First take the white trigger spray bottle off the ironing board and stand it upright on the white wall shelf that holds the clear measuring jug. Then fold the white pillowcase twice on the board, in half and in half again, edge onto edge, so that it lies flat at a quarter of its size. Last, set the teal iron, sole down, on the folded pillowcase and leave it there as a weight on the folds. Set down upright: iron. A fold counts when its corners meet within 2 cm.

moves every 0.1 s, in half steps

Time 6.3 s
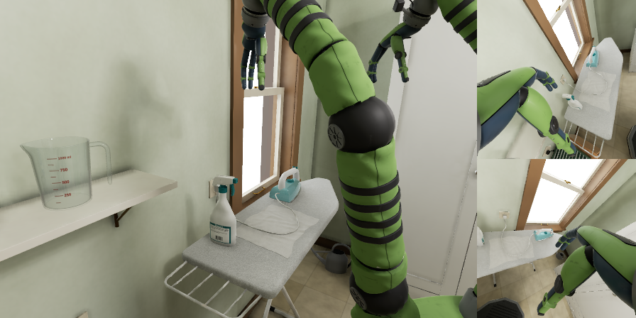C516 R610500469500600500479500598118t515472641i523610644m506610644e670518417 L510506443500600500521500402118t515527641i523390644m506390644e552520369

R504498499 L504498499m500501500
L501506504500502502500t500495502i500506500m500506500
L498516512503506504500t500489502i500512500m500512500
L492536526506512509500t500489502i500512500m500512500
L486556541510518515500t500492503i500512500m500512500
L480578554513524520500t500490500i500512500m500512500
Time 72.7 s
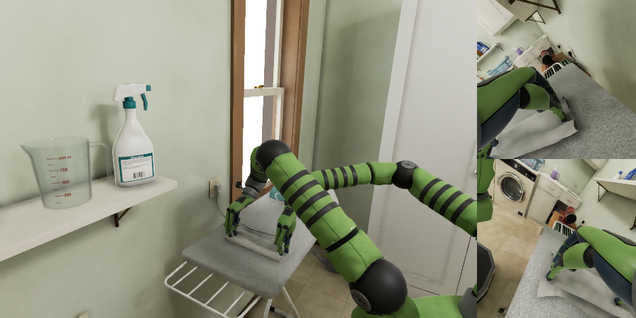C516 R543648473491598485439483423008t517525647i515562644m505534582e654584497 L498648502489598482561521577007t517474646i515438644m506467581e527555447

R507500503500500500500t498494499 L507502507t498507499m500500501
R509500505t498494499 L508500509t497509499
R509500507t497493499 L510500511t497509499
R509500507t497493500m500500499 L510500511t497510499m501500500
R509500507t497492500 L508502509t497510500
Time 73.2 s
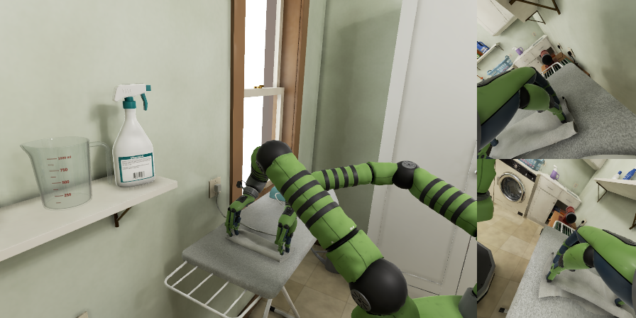C516 R544648474491598485439483423010t516522647i515562644m506534582e655584498 L499648504489598482561521577009t515477647i515438644m506467581e527556448

L507502507t497510500
hold
Rt498494499 Lt497510499m500499500
Lt497511499
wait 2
Lt497511498
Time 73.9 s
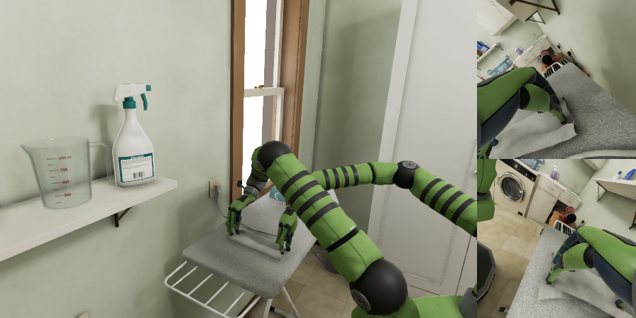C516 R545648475491598485439483423013t515519647i515562644m506533582e656584498 L499648505489598482561521577011t515479647i515438644m506468581e528557449

R502502498506500497500
R499504494516500489500
R496506490526500484500 Lt498510498
R494508487533500478500
R496508488531500481500
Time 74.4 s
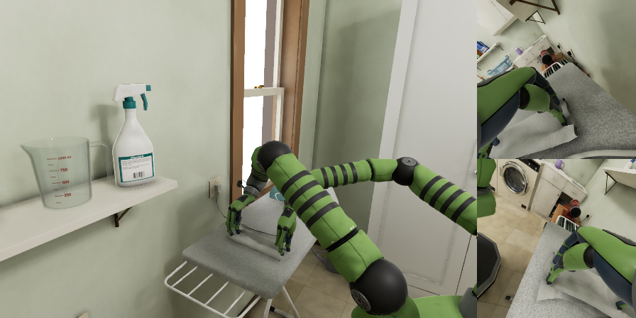C516 R544648474498600495438495422013t515519647i515562644m506533582e651579494 L499648505489598482561521577013t515481647i515438644m506468581e528557449

R497506492524500486500 Lt498508498
R499504494515500492500t498496500
R499504494
R496502490t498497499
R494502487 Lt498509499
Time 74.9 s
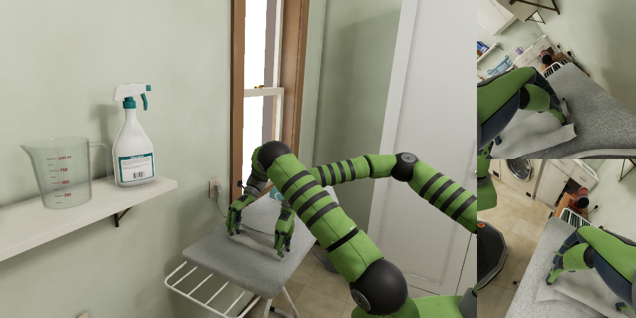C516 R544649473505600506438507422014t515518647i515561643m506533582e647574489 L499648505489598482561520577012t515480647i515438644m506467581e528557449

R491502483t498498500i500502501
R489502482t498498500
R489502482t498499500 Lt498508499
R491502483i500504501
R494502487
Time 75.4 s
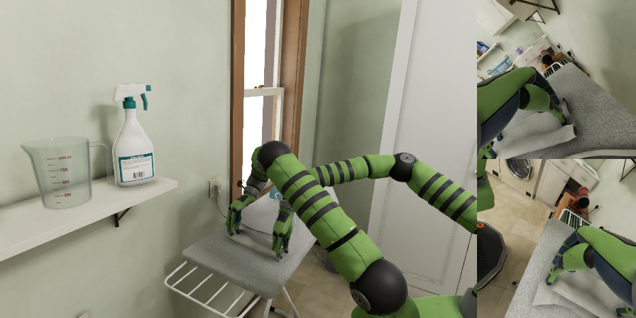C516 R542649471505600506438508422013t515518647i516559643m506532582e645574487 L499648505489598482561521577013t515481647i515438644m506468581e528557449

Rt498501500i499505502
Ri499505502
Rt500503500i499500500
Rt500507501i500495499m501500497 Lt498507499
Rm501500496
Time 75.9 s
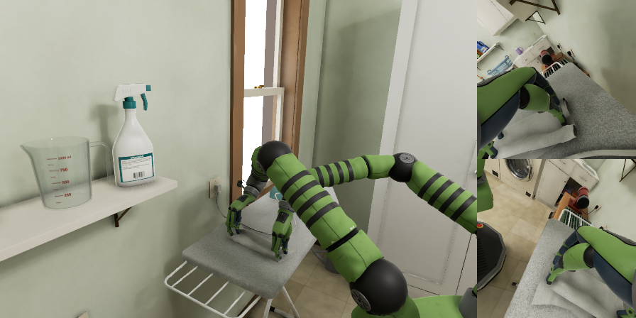C516 R541649470505600506438508422011t515520647i515559643m506533581e644574487 L499648505489598482561521577013t515481647i515438644m506468581e528557449

Rt500504500i501498500m501500496
Rm500500496
Rt499502500
Ri499500500m500501497
R504496497t499501500i499501501
R506486501m501501498 Lt498506499
R513480508496500503500m501501499
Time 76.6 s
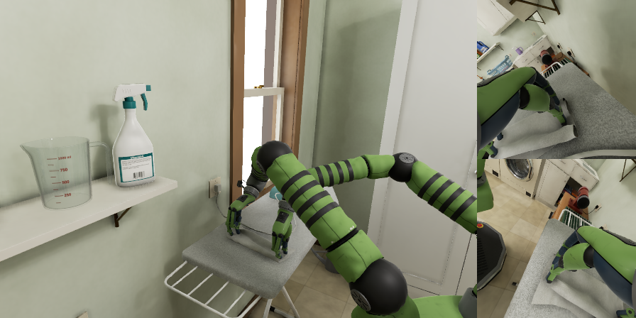C516 R541649470505600506438508422008t516522647i515557643m506533578e644574487 L499648505489598482561520577013t515481647i515438644m506468581e528557449

R524478521491500506500m500501500
R535480531485500510500t499501500i500499500
R543488538482500513500t499497500i500504500m500500502
R542496534482500513500m500500502
R532506525485500510500
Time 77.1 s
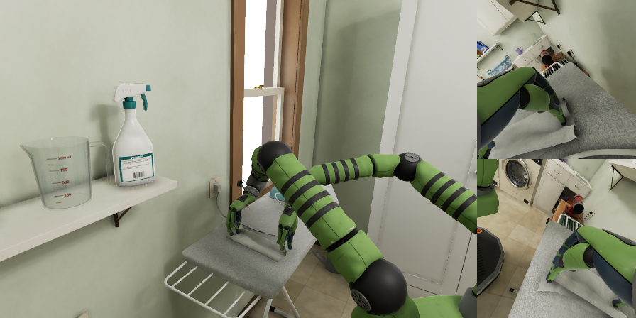C516 R547646475499600498438498422011t516521647i515560644m506533580e653576493 L499648505489598482561520577013t515480647i515438644m506467581e528557449

R521512517489500506500
R511518508
R507516503
R502512500
R499506496
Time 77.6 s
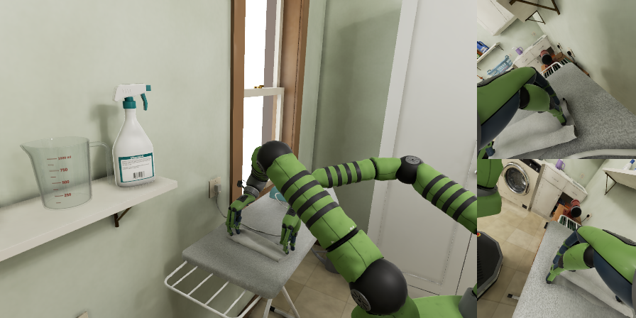C516 R549649477496600493438492422012t516520647i515562644m506533581e657579496 L499648505489598482561520577013t515480647i515438644m506467581e528557449

R497502494
R495502493
R493500493t498500500
R491500493
R493502493
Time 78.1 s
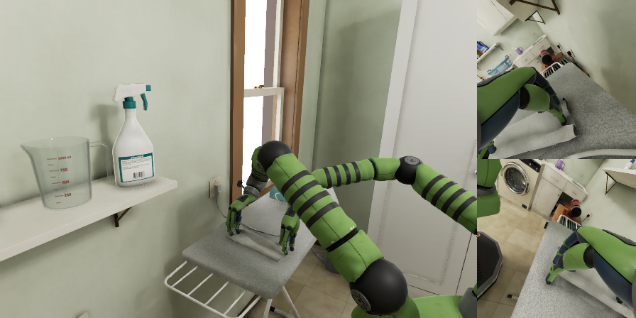C516 R548649476497600493438492422013t516519647i515561644m506533581e655579496 L499648505489598482561521577013t515480647i515438644m506467581e528557449

R495502495t498501500 Lt498506499
hold
Rt497501500
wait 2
R500500498t497502500
hold
R499500496
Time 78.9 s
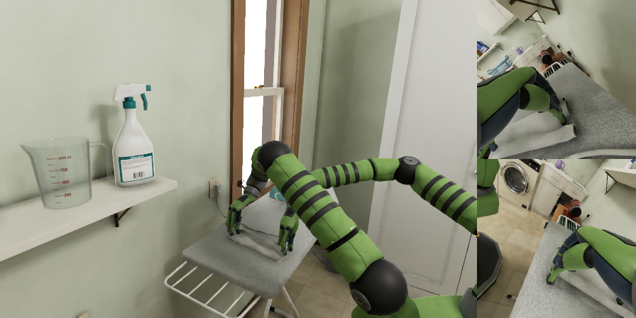C516 R547649476497600493438492422012t515520647i515561644m506533581e655579496 L499648505489598482561520577012t515480647i515438644m506467581e528557449

R499500494 Lt499505499
R499500492
R498498490
R498498488
R498498488
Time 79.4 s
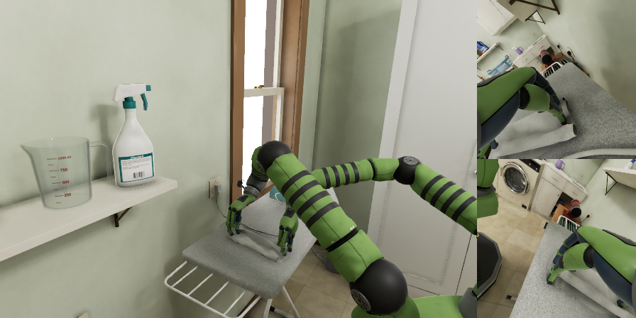C516 R546649474497600493438492422012t514520647i515561644m506533581e654579495 L499648505489598483561520577012t515480647i515438644m506467581e528557449

hold
hold
Lt498506499
Rt499500500
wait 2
R502490498 L502490498
R500480500502500500500 L499476496t498507499
R492472501506504497500t499500500 L490460500
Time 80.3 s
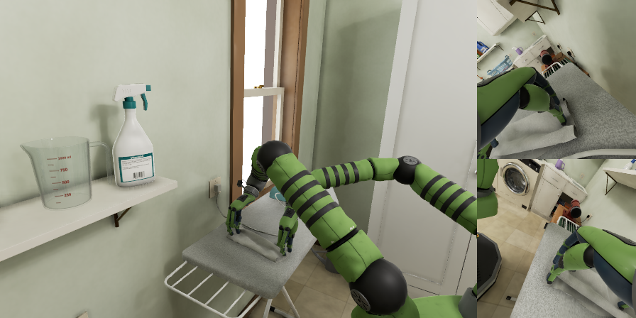C516 R546648474497600493438492422012t515521647i515561644m506533581e654579495 L499647505489598482561520577013t515481647i515438644m506467581e528556448

R485472505511506494500t500499500 L478446504t498504499
R475476508516510489500 L461442510t499500500
R469480511518512487500 L452444516t499499500
R471484511518512487500 L452452516
R477488510515510490500 L461464512t499499500
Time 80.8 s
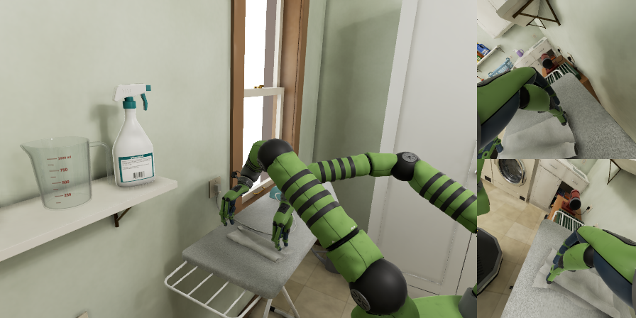C516 R541644476503600502433503425012t515520647i515562644m506533581e647573489 L492637507490598482561520577013t515480647i515438644m506467581e528555447

L477476506
Rt500499499m500501501 L488486502t500500499
Lm500499501
hold
hold
hold
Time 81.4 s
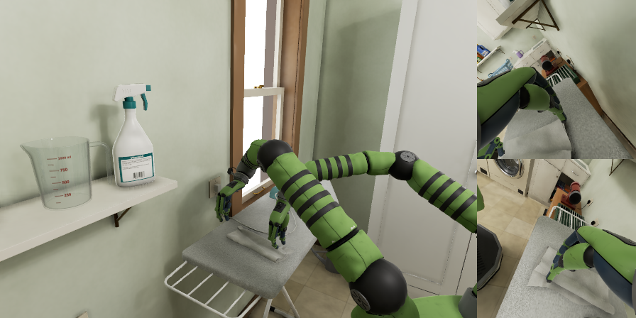C516 R540643477506600506432508427010t516522647i515562644m506534582e645572486 L489635508489598482561521577009t517477647i515438644m506467581e528555448

R502510500
R502522500 Lt499504498
R502532500
R502534500
R502524500 Lm500500501
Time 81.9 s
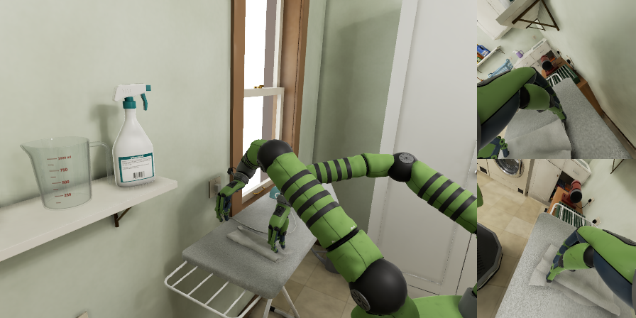C516 R540648477506600506432508428010t516522647i515562644m506534582e644574487 L489635508489598482561521577007t517475647i515438644m506466582e528555448

R502514498m500500501
hold
Rt499503499i500497500
Rt499505499i500495500m501500500
Rt499505499i500495500
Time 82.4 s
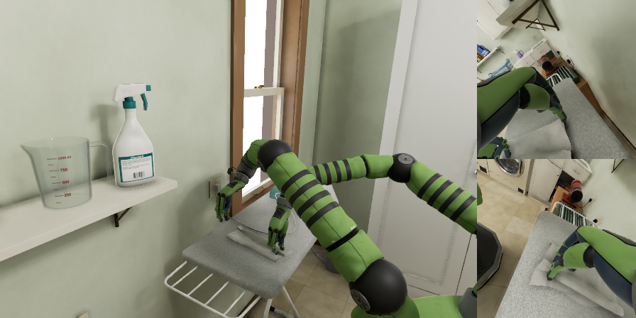C516 R540649477506600506432508427004t517528646i515559644m506534582e644574487 L489635508489598482561521577007t517475647i515438644m506466582e528555448

Rt499505500i500495500m500500499 Lt499506498
Rt498505500i500495500 Lm499499502
Ri500494500
Rt499504499i500494499
Ri500494499 Lm500500501
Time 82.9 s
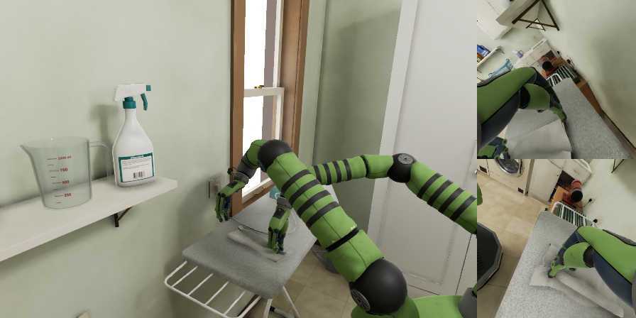C516 R540649477506600506432508427000t516532646i515551644m506534581e644575487 L489635508489598482561521577007t517474646i515438644m505466583e528555448

Rt499504499i500494499
Rt499505499i500495500
Ri500495500
Rt499501500i500498499
Rt499506500i501492497m500499499
Rt499511499i502488494m501500496 Lt498506499
Rt500515499i502485494
R502498498m500500496
Rm500500496
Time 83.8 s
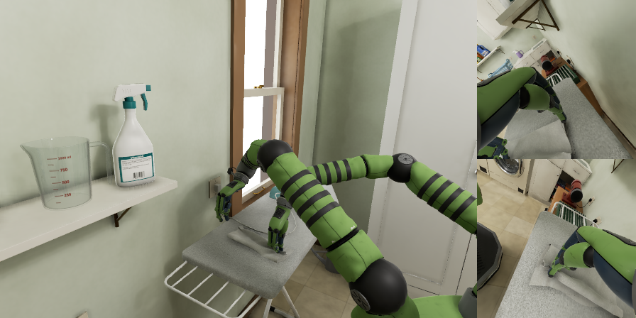C516 R539649477506600506432508427000t516533646i515548645m506535579e644574487 L489635508489598482561521577009t516476647i515438644m506466583e528556448

Rm500500496 Lm501500500
R501500496m500500496
Rm500500496
R499500496
Rm500500496
Lm500500501
R502498498
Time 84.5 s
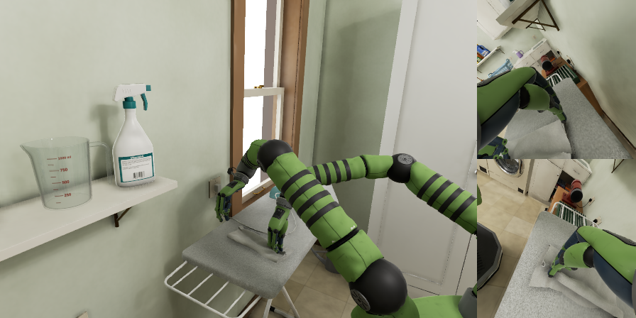C516 R539649477506600506432508427000t516533646i515548645m506535576e644575487 L489635508489598482561521577009t516476647i515438644m506467583e528555448

Rm500500496
Lt499504498m500499501
hold
Rm501500496
Lt499506498
hold
Rm500500496
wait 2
Rm500500496
hold
R504494499
R507488503m500500496
R508484509500498500500
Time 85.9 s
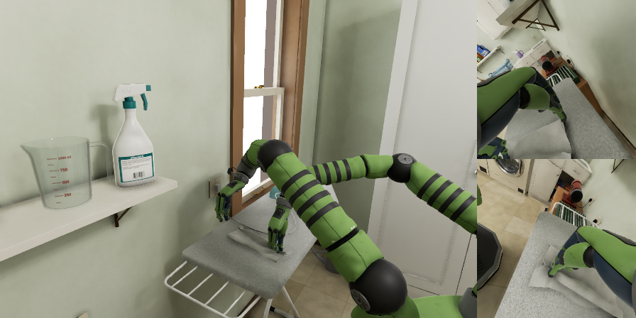C516 R539649477506600506432508427000t516533646i515548645m506535574e644574487 L489635508489598482561521577007t517474646i515438644m506466583e528555448

R511486516500494500500
R512492522500490500500m501500496
R512498524500488502500
R509500519500490500500
Rm500500496
